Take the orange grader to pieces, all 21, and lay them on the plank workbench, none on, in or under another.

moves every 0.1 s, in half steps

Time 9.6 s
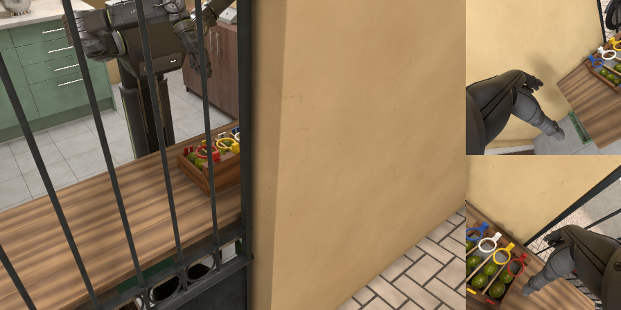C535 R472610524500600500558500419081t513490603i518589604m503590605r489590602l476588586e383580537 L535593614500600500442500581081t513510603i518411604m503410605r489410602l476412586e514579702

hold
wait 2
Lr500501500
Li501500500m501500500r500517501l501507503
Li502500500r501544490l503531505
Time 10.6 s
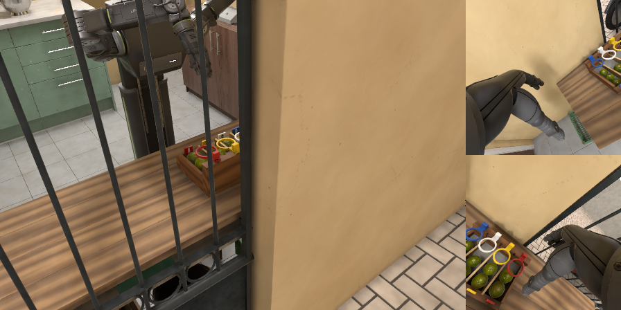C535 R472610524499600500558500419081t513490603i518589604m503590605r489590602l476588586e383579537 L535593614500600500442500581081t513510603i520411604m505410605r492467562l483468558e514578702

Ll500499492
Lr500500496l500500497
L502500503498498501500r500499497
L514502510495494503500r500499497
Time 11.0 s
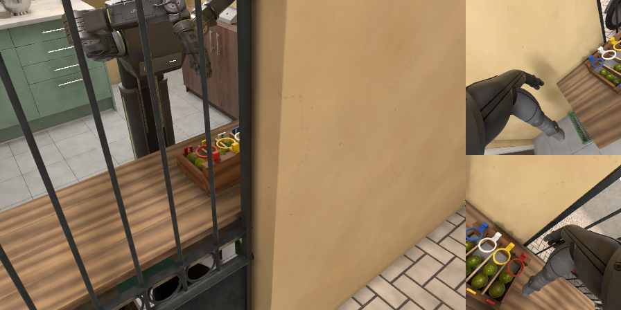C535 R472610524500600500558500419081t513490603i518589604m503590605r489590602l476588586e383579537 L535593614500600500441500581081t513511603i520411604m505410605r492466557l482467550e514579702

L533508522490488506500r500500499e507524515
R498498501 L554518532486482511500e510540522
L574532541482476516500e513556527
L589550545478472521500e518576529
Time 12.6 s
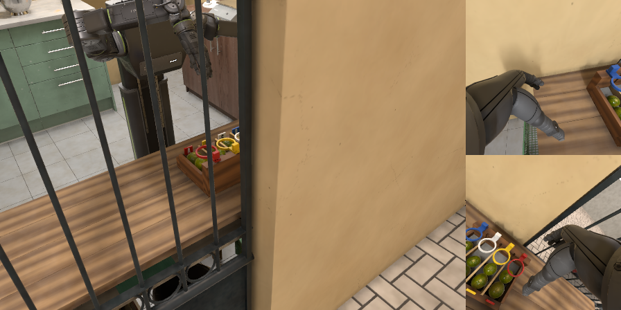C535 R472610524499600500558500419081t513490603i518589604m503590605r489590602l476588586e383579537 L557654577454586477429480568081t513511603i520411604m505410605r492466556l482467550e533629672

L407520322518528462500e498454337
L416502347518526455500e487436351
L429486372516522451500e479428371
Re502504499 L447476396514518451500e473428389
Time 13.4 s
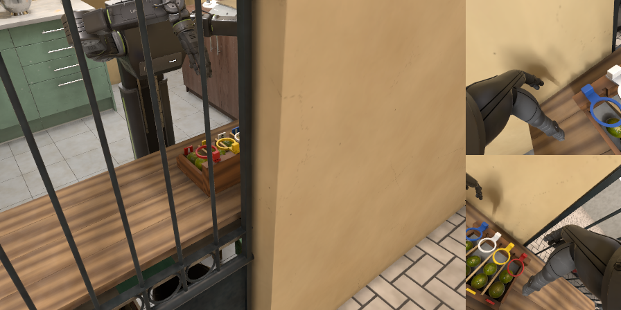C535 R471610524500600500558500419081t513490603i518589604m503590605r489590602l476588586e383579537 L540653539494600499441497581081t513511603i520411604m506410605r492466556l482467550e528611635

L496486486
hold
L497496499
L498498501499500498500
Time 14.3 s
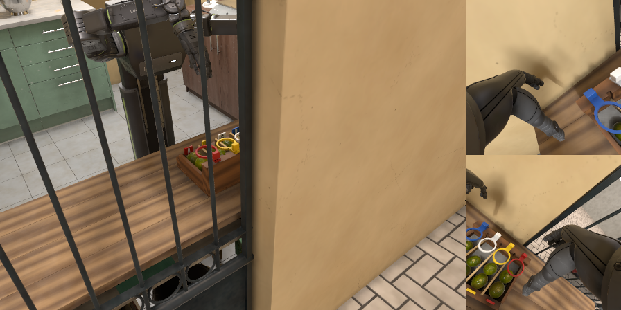C535 R472610524500600500558500419081t513490603i518589604m503590605r489589602l476588586e383580537 L540651537500600500442500582081t513511603i520411604m506410605r492466556l482467550e526608632

Ri502500500r501451484l504464503
Rm502500500r502450462l506447484
Rr502468457l505458462
Rr501491472l502482463
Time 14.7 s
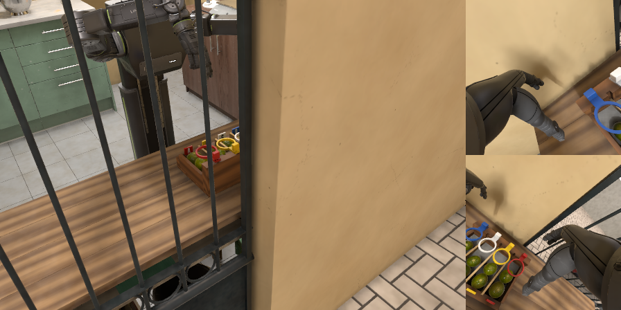C535 R472610524500600500558500419081t513490603i520589604m505590605r491534569l482534572e383580537 L540651537500600500442500582081t513511603i520411604m506410605r492466556l482467550e526608632

hold
Rl500500495
R498496501t500503501i500493501m500496500r500500497l500500497
R500490496t500509501i500488501m500491500e503492505
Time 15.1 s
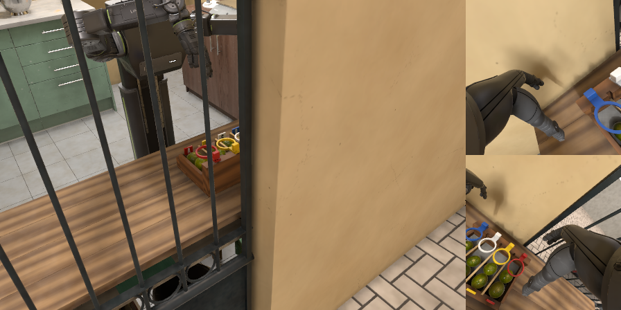C535 R472610524500600500558500419081t513490603i520587605m505589605r491533558l482532552e383580537 L540651537500600500442500582081t513511603i520411604m506410605r492466556l482467550e526608632

R503492486t500511501i500486501m500488500e505486508
R510518467t500511500i500489500m500488500e509490506
R515550450t500511500i500489500m500488500e515508497
R520578432t500512500i500489500m500488500e520530487
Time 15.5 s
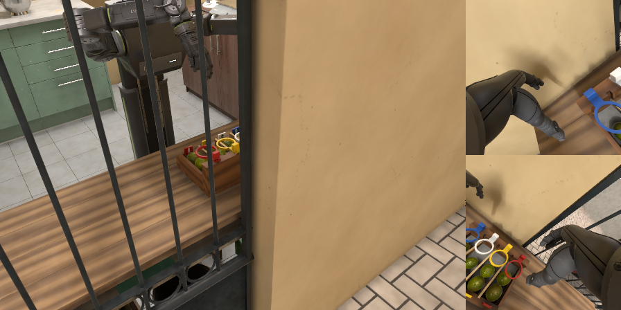C535 R473612519499600500559500419056t513504604i520571606m505574605r491533556l482532550e384578538 L540651537500600500442500582081t513511603i520411604m506410605r492466556l482467550e526608632

R524594423t500513500i500490500m500488500e528548480
R526604419t500510500i500495500m500495500e532558479
R525608420t500503500i500497500m500495500
R523612428t500503500
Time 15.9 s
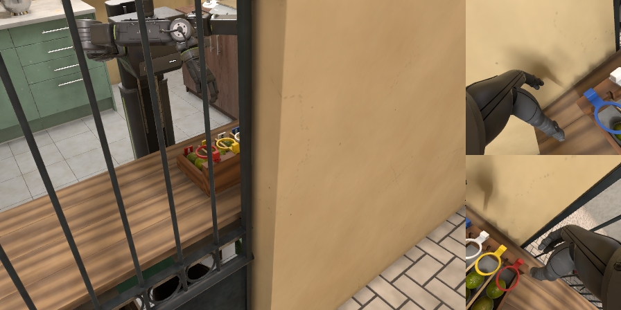C535 R478628506499600500559501419034t513516605i520562606m505564605r491533556l482532550e388586535 L540651537500600500442500582081t513511603i520411604m506410605r492466556l482467550e526608632

R518616436t500503499i500497499m500497499r500501499
R515620450499502498500t499500500i501500500m500499500 L497498502
R511616465t500501500i500501500e527558490
R505604478
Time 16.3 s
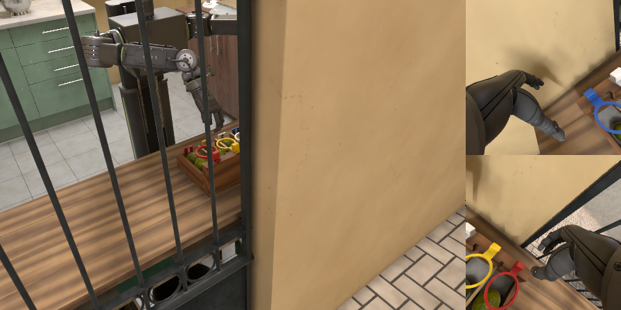C535 R481644498499600501558501419031t512517604i520560605m505561605r491534555l482532550e393597532 L540651537500600500442500582081t513511603i520411604m506410605r492466556l482467550e526608632

R501586490
R498564497
R498544501499500498500
hold
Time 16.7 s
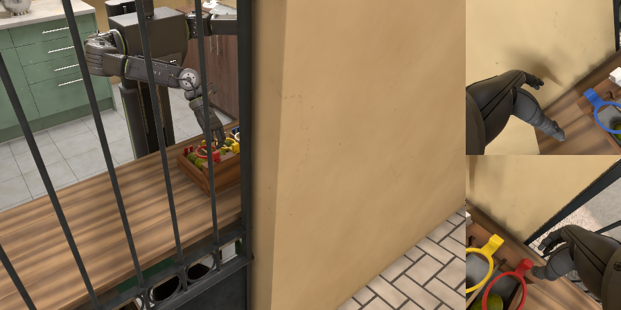C535 R481659495500600500558500419031t513518604i520561605m505561605r491534555l482532550e394602532 L540651537500600500442500582081t513511603i520411604m506410605r492466556l482467550e526608632

R498510501
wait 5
R498498504
hold
hold
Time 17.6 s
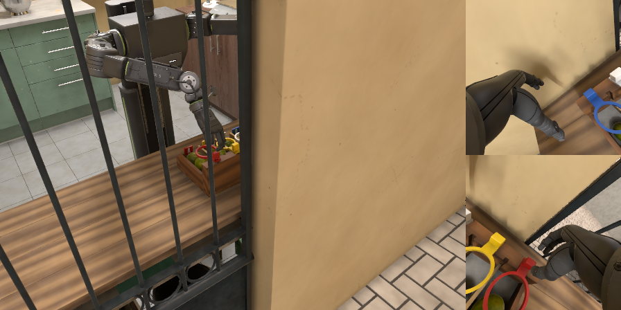C535 R481660495500600500558500419031t513518604i520561605m505561605r491534555l482532550e394603531 L540651537500600500442500582081t513511603i520411604m506410605r492466556l482467550e526608632

R497498502
hold
R497498502
hold
R498506504t500504500i500496500m500496500 L498496501t500496501i500507501m500504500
R498530504t500505500i500495500m500495500 L498490501t500491501i500512501m500509500
R498550504i500495500m500495500 L494486499t500489501i500514501m500512500
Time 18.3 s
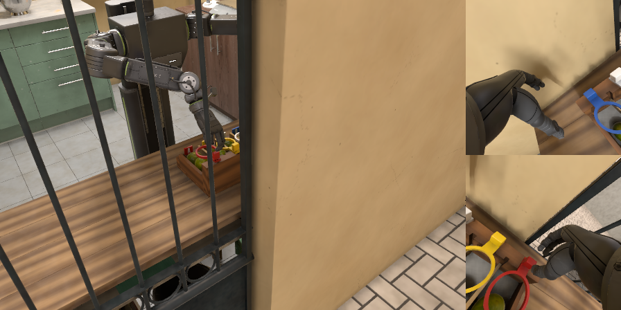C535 R481661496500600500558500418027t513520604i520559605m505559605r491534555l482532550e394603531 L540651537500600500442500582081t513508604i520416605m505413605r492466556l482467550e526608632

R499552503t500504500i500495500m500495500 L484486494t500487500i500512500m500512500
R499538503t500504500i500495500m500495500 L474492486t500488500i500511500m500512500
Rt500504500i500494500m500495500 L462504477t500488500i500511500m500512500
Rt500504500i500494500m500495500 L451516472t500488500i500505500m500512500
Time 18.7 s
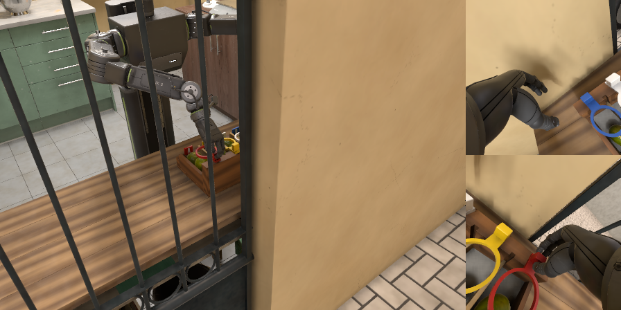C535 R481669496500600500558500419014t513525604i520552606m505552605r491534555l482532550e395607531 L537649535500600500442500582047t513491605i520433606m505430605r492466556l482467550e525608630

Rt500504500i500494500m500495500 L446526468t500495500i500505500m500505500
Rt500501499i500498499m500499499 L446530468t500497500i500504500m500505500
Rt500506498i499496498m500497498 L454532473t500501500i500501500m500501500
R497496502t501512496i499494497m499494497r500500497l501501498 L462532477t500495499i500502499m500504499r500500499
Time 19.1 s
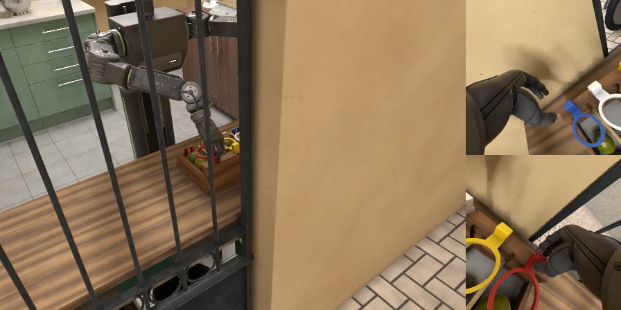C535 R481669496500600500558500418012t513526604i520550606m505551606r491534555l482532550e395607531 L529653530500600500442500582035t513485605i520438606m505437605r492466556l482467550e522610625

R497484502t501515495i499492497m499493497 L474532486t500497500i500501500m500501500
R498464504 L484530494t500496500i500503500m500502500e491510487
R499436503m500493497r500500498l501500498e499468506 L492524498499498498500t500501500i501500500m500500501
R495416496497500499500r500500498 L496518500t500501500i500499500
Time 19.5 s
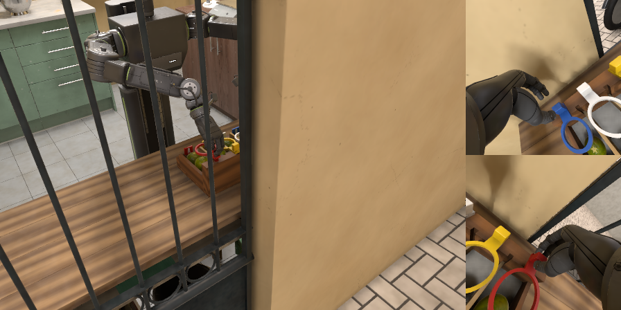C535 R481665496500600500558500418010t513528604i520550605m505550605r492534552l482533547e394605531 L525659527500600500442500581030t513482604i520440605m505439605r492466555l482467550e521611622

R482408476493500497500r500500498l500500498 Lt500501500i500499500m500499500
R467422452490500492500r500500498l500500498 L499504503500500500500
R450462425487500491500
R440508410487500491500r500501498l500500498e454522487
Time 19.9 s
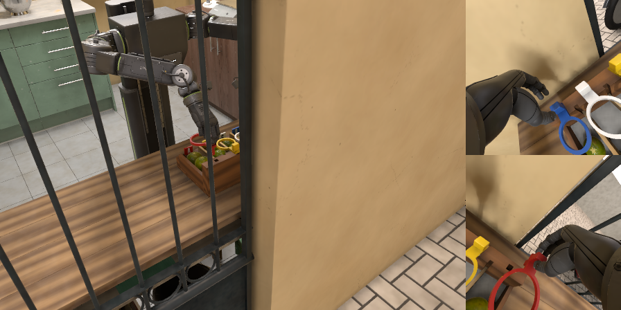C535 R477652489503600495558494419010t513528604i520550605m505550605r492534550l482533545e389600531 L525661527500600500442500581032t513483604i520439605m505439605r492466555l482467550e521612622

R437544405487500491500e458536487
R440568410487500491500e468546487
R449588424486500490500t502513496r500501498l500501499e476554489
R458604442486500490500
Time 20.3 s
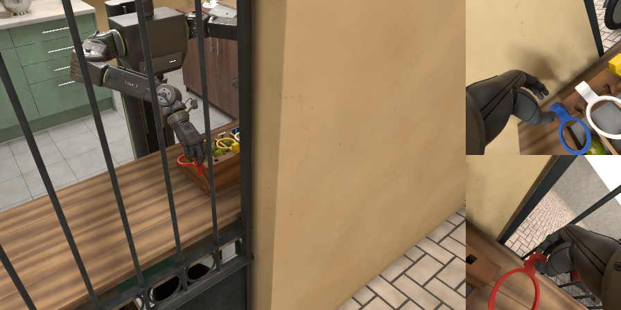C535 R468662474508599489558486419010t513528604i520550605m505550605r492535548l482534543e383606528 L525661527500600500442500581032t513483604i520439605m505439605r492466555l482467550e521612622

R473614465486500490500
R484614482486500490500
R492606495486500490500
R497594502487500491500
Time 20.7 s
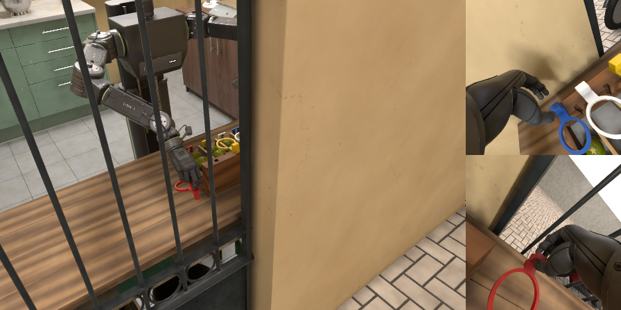C535 R465680468513597482557477421010t513528604i520549605m505550605r492536547l482534543e381617527 L525661527500600500442500581032t513483604i520439605m505439605r492466555l482467550e521612622

R496578505487500491500
R497562507490500492500
R499544506e506536506
R499530503496500498500e510524505
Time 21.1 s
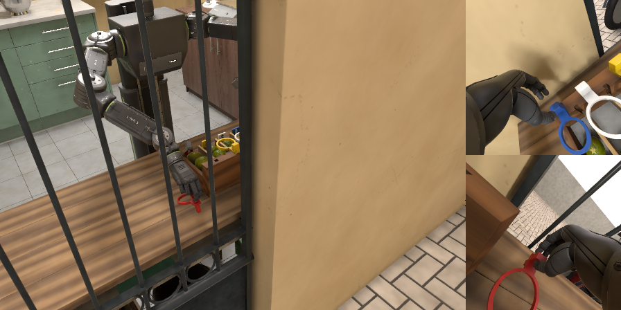C535 R464691469517596476556471422010t513528604i520549605m505550605r492536547l482534543e381627528 L525661527500600500442500581032t513483604i520439605m505439605r492466555l482467550e521612622

R499516503e514508503
Re507506503
hold
hold
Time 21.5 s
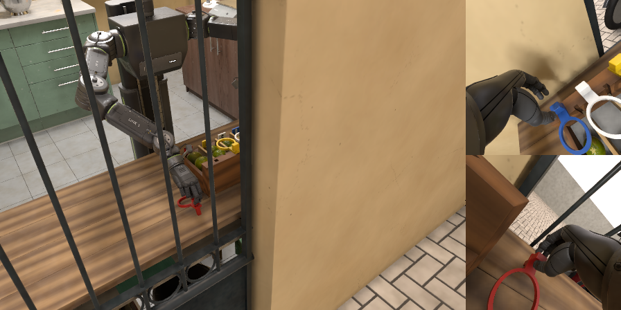C535 R465694468517595475556470422010t513528604i520549605m505550605r492536547l482534543e382628528 L525661527500600500442500581032t513483604i520439605m505439605r492466555l482467550e521612622

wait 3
L498498504
hold
hold
L498498504
hold
hold
L499498503
Rt501509497i499495498m500496498l500501500 L499504503t500496500i500504500m500504500
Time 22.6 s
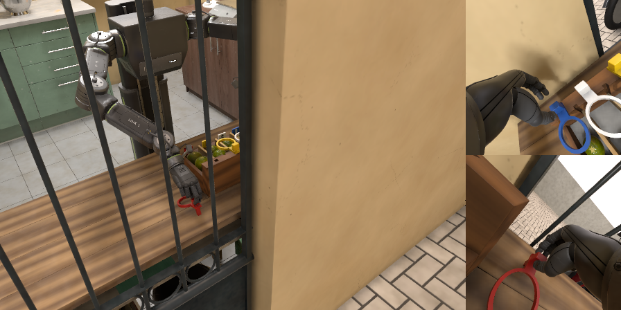C535 R465694468517595476556470422010t513528604i520549605m505550605r492536547l482534543e382628528 L525661527500600500442500581032t513483604i520439605m505439605r492466555l482467550e521612622

Rt500502500i500499500m500499500l500501500 L501528502t500495500i500505500m500505500
Rt500499500i500501500m500501500l500499500 L501548502i500505500m500505500
R499496503t500499500i500502500m500501500l500499500 L501550502500502500500t500496500i500505500m500505500
R499492503t500498500i500502500m500502500 L501536502t500496500i500505500m500505500
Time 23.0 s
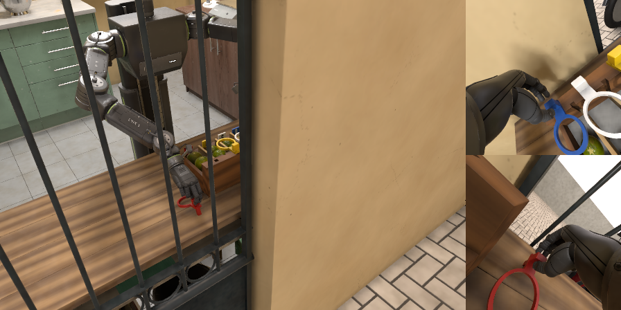C535 R465693468517595476556470422013t513526604i521551605m506551605r492536547l481534543e382628528 L525666527500600500442500581021t513478604i520445605m505444605r492466555l482467550e521615622

R499480503t500498500i500503500m500503500 Lt500496500i500505500m500505500
R499466503t500494500i500507500m500507500r500500501l501500501 L499506503t500496500i500505500m500505500
R499448503503500501500t500492500i500508500m500509500r500497503l501499502 Lt500496500i500505500m500505500
R504432507504500502500r500499505l501499505 Lt499498500i500502500m500506500
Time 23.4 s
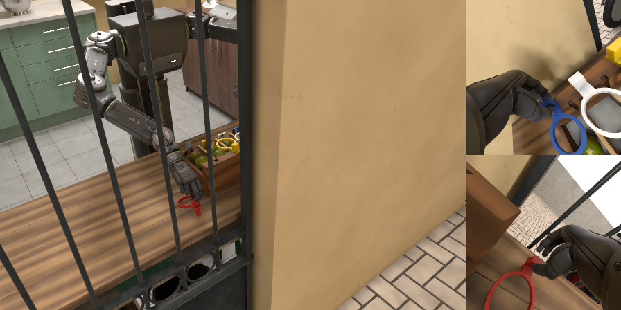C535 R465690468517595475555470422022t513522604i521556605m506556605r492535548l482534543e381625528 L525669527500600500442500582012t513474605i520450606m505449606r492466555l482467550e521616622

R510418515508500505500t500497500i499504500r500499503e507440496 Lt500496499i499503499m500502499
R519410526509500506500r500500502 L498496504t501490497i499505498m499504497r500500498l500499499
R529410538510500508500r500500502 L498482504t501485495i499507497m499506496l500500498
R541418552510500508500l500500501 L499460503r500500497l501500498
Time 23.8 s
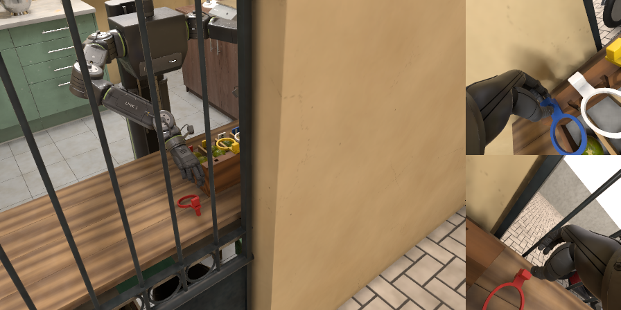C535 R467676471515597480556475421032t513517604i520561605m506561605r492534552l482533548e381615527 L525669527500600500442500582010t513473604i520451605m505450605r492466554l482467549e521616622

R550432563510500508500r500500502l500500501 L499426503497500499500t501485495i499509497m500508497l501500498e499464498
R557444570510500508500r500500502l500500501 L512408504496500498500r500500498l501500498
R562454574513500509500l500500502e556470514 L542414506491500494500r500500498l500500498
R564462578513500509500r500500502e561470518 L576442511486500490500r500500498l500500498
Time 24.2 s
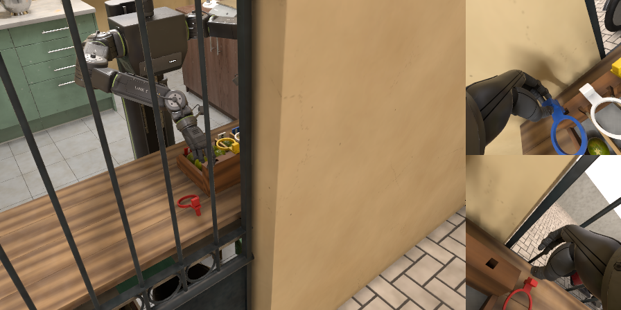C535 R476666482510598485557482420032t513517604i520561605m506561606r492534554l482533549e387609529 L527656527502600498442503582009t513473604i521452605m506451605r492467551l483467546e522610623

R565466579512500507500 L603490512484500489500
R565468579510498508500 L613536513482500488500t502485495r500500498l500500498
R564466578510498508500 L606576513482500488500
R559468574510500508500 L589600512481500486500
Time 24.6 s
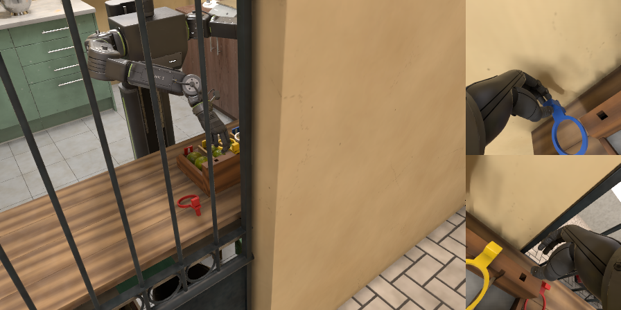C535 R487661495506599491558490419032t513517604i520561605m506561606r492534556l482533550e397605532 L545658528508599489443514581009t513473604i521452605m506451605r492467549l482467544e525614628

R556472569512500507500 L563618509481500486500e504568514
R548480560512500507500 L539626508481500486500r500499499l500499499e498572508
R538494547509500506500 L516622506481500486500e493574504
R523510533509500506500 L502610506481500489500e492574505
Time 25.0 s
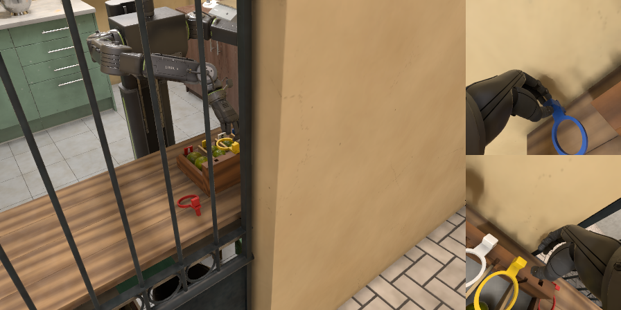C535 R495657505502600498558497419032t513517604i520561605m506561606r492534556l482533550e406603536 L554678529515597479444526579009t513473604i521452605m506451605r492466548l482466543e525625630

R512520518 L495592503482500488500
R504520509 L493574504485500491500t503485495r499499499l500499500
L494554502
L495536503495500496500
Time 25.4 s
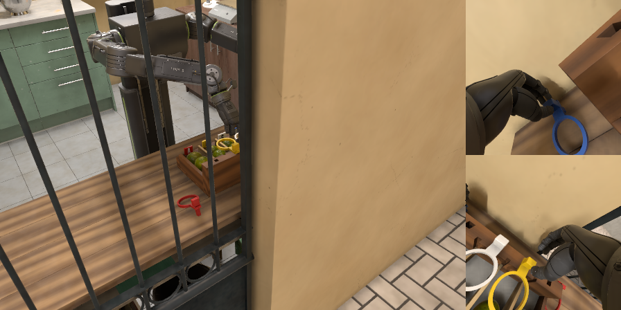C535 R497660507500600500558500419032t513517604i520561605m506561606r492534556l482533550e408605537 L554690529520594471446535576009t513473604i521452605m506451605r492465547l482466543e524635632

L497518502
hold
hold
hold
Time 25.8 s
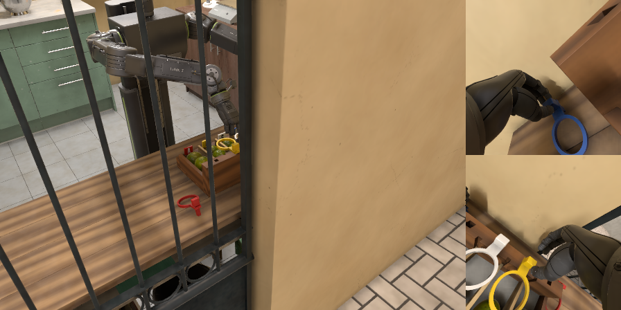C535 R497660507500600500558500419032t513517604i520561605m506561606r492534556l482533550e408605537 L554692529521593470446537576009t513473604i521451605m506451605r491465547l482465543e524636631

hold
hold
R499500498
hold
hold
R500500500
hold
hold
L498500501500500500500
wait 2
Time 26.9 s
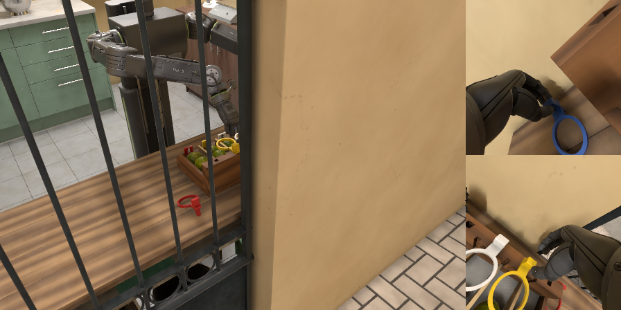C535 R497661507500600500558500419032t513517604i520561605m506561606r492534556l482533550e409606537 L554692529521593470446537576009t513473604i521451605m506451605r491465547l482465543e524636632

L498500501
L498498501
hold
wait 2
L498498501
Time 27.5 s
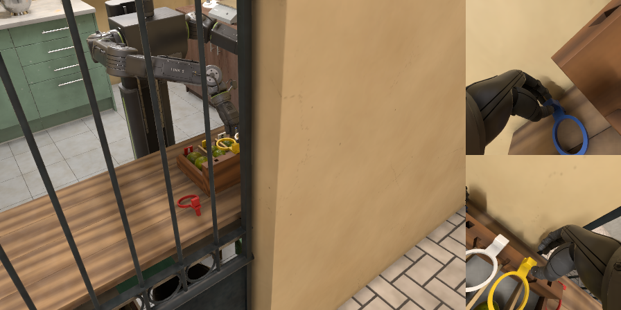C535 R497661507500600500558500419032t513517604i520561605m506561606r492534556l482533550e409606537 L554692529521593470446537576009t513473604i521451605m506451605r491465547l482465543e524636632

hold
hold
hold
R498502501i500499500m500499500 L497498502t503485495m499506497r500499500
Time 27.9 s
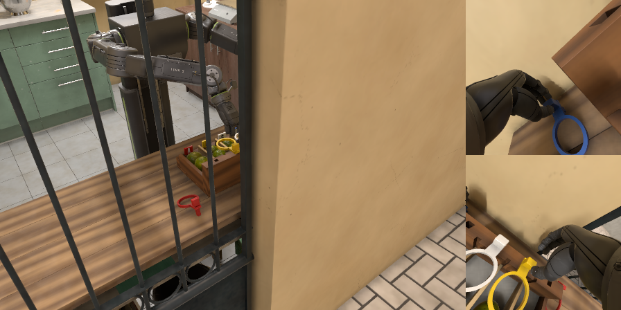C535 R497661507500600500558500419032t513517604i520561605m506561606r492534556l482533550e409606537 L554692529521593470446537576009t513473604i521451605m506451605r491465547l482465543e524636632

R498524501t500505500i500495500m500494500 Lt501493498i499504499m500503499
R498546501 Lt499500500i500499500m501500500r500501500
R498552501t500505500i500495500m500494500 L498502501t500501500m500499500r500501500
R498542501t500504500i500495500m500494500 L498504501t500501500i500498500m500498500
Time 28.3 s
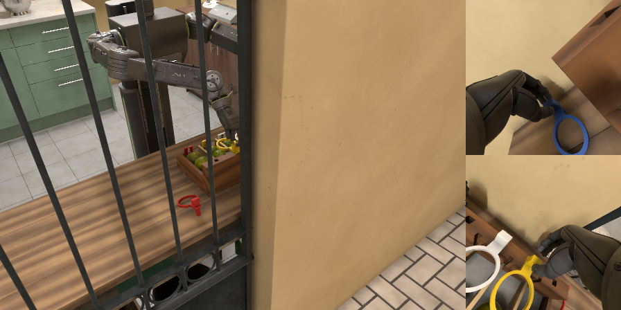C535 R497666507500600500558500419022t513522604i520557605m506556606r492534556l482533550e409609537 L554692529521593470446537576012t513475605i521450606m506450606r491465547l482465543e524636632

R497524502t500504500i500495500m500494500 L497496502t500502500i500498500m500498500
Rt500504500i500495500m500494500 L497480502t500503500i500497500m500497500
R497502502t500504500i500495500m500494500 L497458502503500501500t500508500i500490500m500490500r500500502l500501503
Rt500504500i500495500m500499500 L498440501505500504500i499491500r500501505
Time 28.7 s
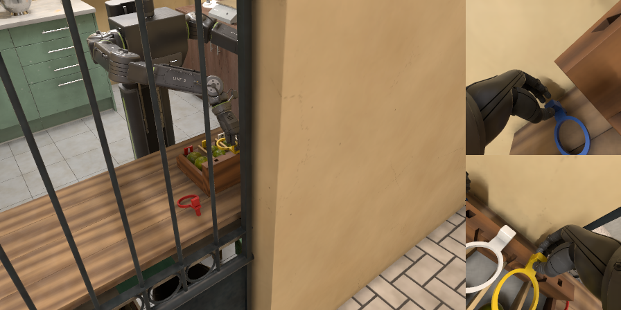C535 R498669507500600500558500419012t513526605i520551606m506550606r492534556l482533550e409610537 L554690529521593470446537576020t513478605i521446606m506446606r491465548l482465544e524635632

Rt500499500 L493422500509500506500t499504500r500500504l501502503
R497496502t500506498i500497498m499495497r500500499l500500499 L486412497510500508500r500500502l501501504
R497484502t501512496i499495497m499492496r500500497l500500498 L472408494513500509500r500500502e504436483
R497466502t501517494i499494497m499491496l501500498 L457410489513500509500l500500503
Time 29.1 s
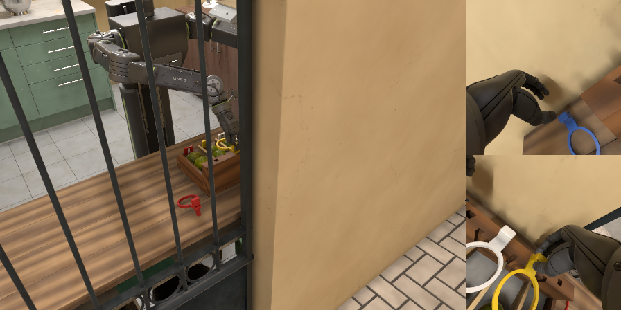C535 R498669507500600500558500419011t513526605i520549605m505549605r492534555l482533550e409610537 L553679529518595474445532577031t513483605i520439606m506439606r492466552l482467548e526627632

R496434500499500498500l501500498 L441418486514500510500r500500502
R491410497498500497500t501515495r500500498l501501498 L429430482514500510500r500500502
R468406480495500496500r500500498e466452491 L417444478514500510500
R442422459492500495500r500500498l500500498e440458481 L411456476513500509500
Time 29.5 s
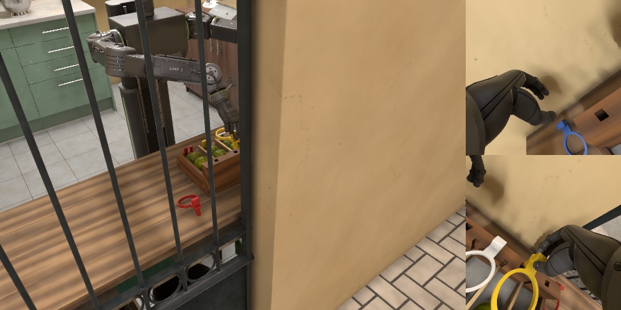C535 R496657506501600499558498419009t513527604i520549605m505549605r492534552l483534547e407604536 L542665526512598482443522579031t512482605i520439606m506439606r492466555l482467550e525619628

R415462438491500494500e421476470 L407464474513500509500r500500501
R399500425490500492500r500500498l500500498 L407466474514500507500
R392528417490500492500 L407470474515500509500
R389540417490500492500 L410472475514502510500e462478448
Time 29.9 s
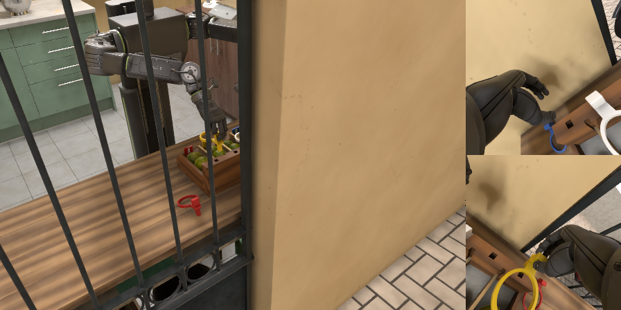C535 R482654494505600493558491419009t513527604i520549605m505549605r492534550l482534545e392602531 L527660522508599489442513581031t512482605i520439606m506439606r492466555l482467550e520615621

R389542417491500494500i498493498r500501498l500501498 L418476479514502510500
R389542417491500494500e409526485 L429480482514500510500
R389542417490500495500 L446494487513500509500
R389544417488500493500 L460510490510500508500
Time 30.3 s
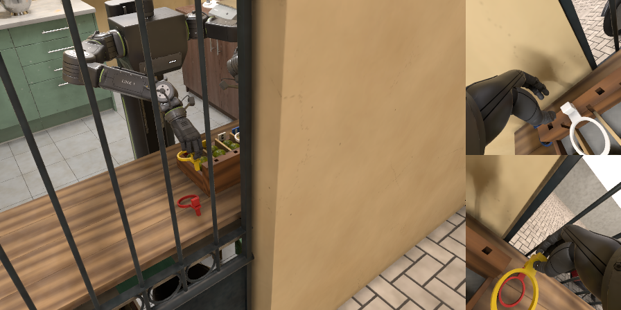C535 R464661480509599488558485420009t513527604i519549605m505548605r492535548l482535543e376606528 L515657518502600497442504581031t512482605i520439606m506439606r492466555l482467550e515612614

R391548420488500493500r499501499l500501500 L476520496
R395556422488500493500 L488520500
R406570432488502493500e449544502 L497512502
R421586444488502493500e468548502 Le496506493
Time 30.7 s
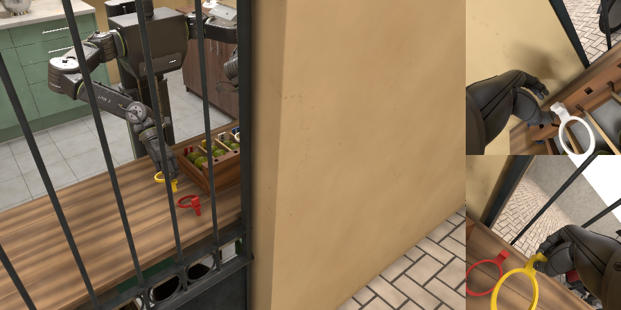C535 R447670466513597482557478421009t513527604i519549605m505548605r491535547l482535543e364613527 L512660517500600500442500582031t512482605i520439606m506439606r492466555l482467550e513613612

R445596462490500492500 L502500503500500500500
R463596476490500492500 L500500504
R480586491491500494500
R490572499491500494500
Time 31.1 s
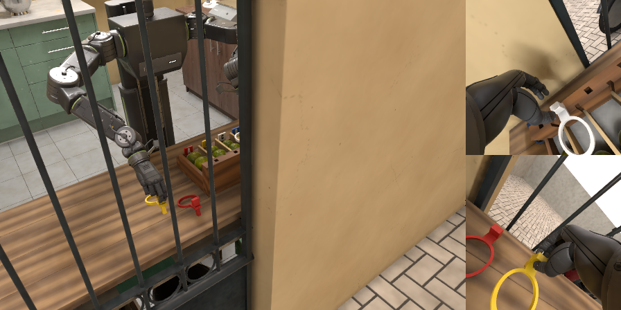C535 R440686461517596477556471422009t513527604i519549605m505548605r491535547l482535543e361622528 L512661517500600500442500582031t512482605i520439606m506439606r492466555l482467550e513613612

R497554502
R499538503
R499522503
hold
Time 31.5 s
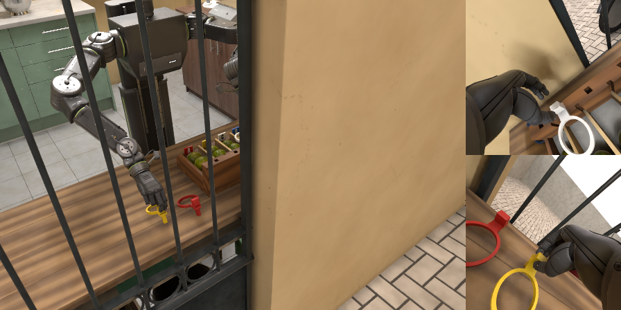C535 R439693460519595475555469423009t513527604i519549605m505548605r491535547l482535543e361629529 L512661518500600500442500582031t512482605i520439606m506439606r492466555l482467550e513613612

hold
R500498504
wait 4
R502496506t500515495m500493497r500501500
hold
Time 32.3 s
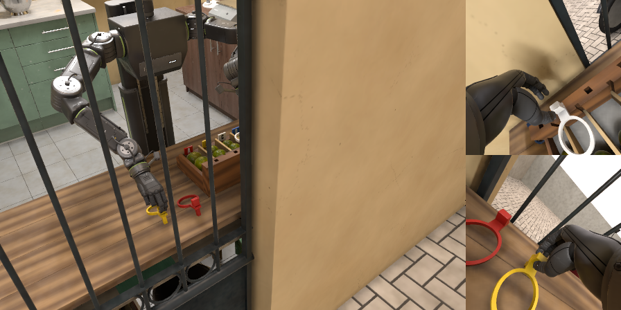C535 R439694461519595474555468423009t513527604i519549605m505548605r491535547l482535543e361629529 L512661518500600500442500582031t512482605i520439606m506439606r492466555l482467550e513613612

hold
hold
hold
Rt500508498i500496499m500496499 L501524502t500494500i500506500m499506500
Rt501500500i500499500m500499500 L501546502
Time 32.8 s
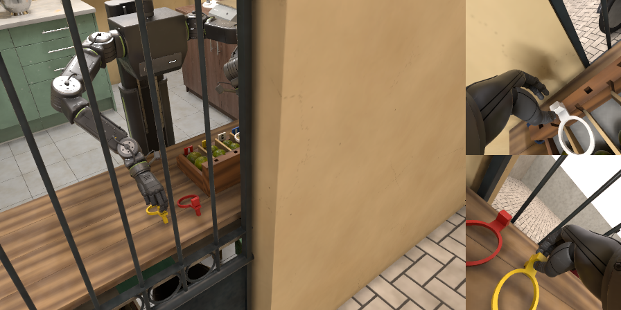C535 R440694461519595474555468423010t512527604i519549605m506549606r491536547l482535543e361629529 L512661518500600500442500582029t512481605i520440606m506440606r492466555l482467550e513614612

R499496503t500499500i500501500m500501500 L501552502t500494500i500506500m500506500
R502492503t500499500i499502500m500502500 L501542502t500495500i500506500m500506500
R500482504t500499500i500503500 Lt500495500i500506500m500506500
R500472507t500498500i500503500m500503500 L500510504t500495500i500506500m500506500
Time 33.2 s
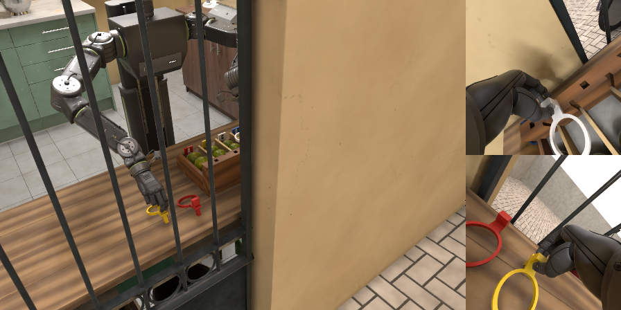C535 R440693461519595475555468423014t513525605i519551605m506551606r491536547l482535543e361628529 L512669517500600500442500582013t513474605i520448606m505448606r492466555l482467550e513618612

R502462518t500494500i500507500m500508499r500498502l500498502 Lt500495500i500507500m500506500
R506456532501500502500i500506500r500498503l500499503 Lt500496499i499503499m500502499
R511460555505500504500t500497500r500498506l500498504e487468499 Lt501490497i498505498m500505497r500500498l500500499
R515468576506500506500i501502500 L500498504t501484494i498508496m499507495l501500498
